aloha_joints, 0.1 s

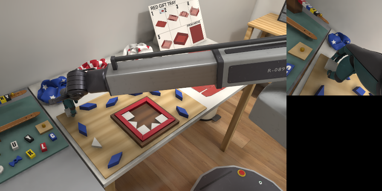R joints -60 79 297 -36 -61 69, 543 686 852, 2 1 -100, 100 7 2, 35, tips 15 21 122, 24 71 123, 6 71 123, -8 29 69, -17 31 59. Torso joints 701. Base. Camera -166 784 1492, 66 -40 -64, -49 -87 4
[-1.048, 1.377, 0.297, -0.624, -1.056, 1.209, 0.38, 0.015, 0.021, 0.122, 0.024, 0.071, 0.123, 0.006, 0.071, 0.123, -0.008, 0.029, 0.069, -0.017, 0.031, 0.059, 0.701, 0.000, 0.000, 0.000]

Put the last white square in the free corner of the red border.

[-1.007, 1.373, 0.235, -0.520, -0.896, 0.919, 0.22, 0.016, 0.033, 0.119, 0.023, 0.064, 0.122, 0.006, 0.065, 0.122, -0.008, 0.028, 0.066, -0.017, 0.031, 0.057, 0.701, 0.000, 0.000, 0.000]
